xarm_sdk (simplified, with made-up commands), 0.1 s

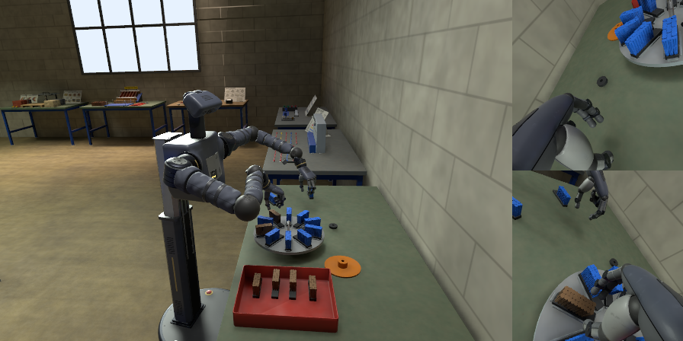R 373 97 962, 0 0 -100, 69 72 0, 38, tips 15 20 124, 24 73 125, 6 73 126, -10 40 66, -22 39 60. L 475 404 924, 0 -1 -100, -80 60 -1, 44, tips 15 -17 124, 24 -76 125, 6 -76 125, -10 -41 66, -21 -39 60. Base. Camera 761 -1270 1645, -31 89 -33, 95 32 -3
right.set_servo_cartesian([373.1, 97.3, 961.7, -179.8, -0.1, 136.3])
right.set_gripper_position(337)
right.move_thumb(14.7, 19.9, 124.3)
right.move_index(24.1, 72.6, 125.3)
right.move_middle(6.1, 73.4, 125.7)
right.move_ring(-9.7, 40.3, 65.6)
right.move_little(-21.6, 39.2, 59.7)
left.set_servo_cartesian([475.0, 404.3, 924.3, -179.5, -0.5, -126.5])
left.set_gripper_position(393)
left.move_thumb(15.0, -16.9, 124.1)
left.move_index(23.7, -76.3, 125.4)
left.move_middle(6.3, -76.4, 125.0)
left.move_ring(-9.7, -40.7, 65.7)
left.move_little(-21.1, -38.7, 59.8)
base.move(0.0, 0.0, 0.0)

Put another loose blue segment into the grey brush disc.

right.set_servo_cartesian([371.1, 115.7, 953.3, -179.9, -0.1, 137.8])
right.set_gripper_position(336)
right.move_thumb(14.8, 20.1, 124.3)
right.move_index(24.1, 72.4, 125.3)
right.move_middle(6.1, 72.8, 125.7)
right.move_ring(-9.8, 40.4, 65.4)
right.move_little(-21.4, 38.8, 59.5)
left.set_servo_cartesian([474.2, 459.9, 919.6, -179.7, 0.0, -111.5])
left.set_gripper_position(396)
left.move_thumb(15.1, -16.2, 124.1)
left.move_index(23.7, -76.4, 125.4)
left.move_middle(6.2, -76.6, 125.0)
left.move_ring(-9.7, -40.7, 65.3)
left.move_little(-20.9, -38.7, 59.9)
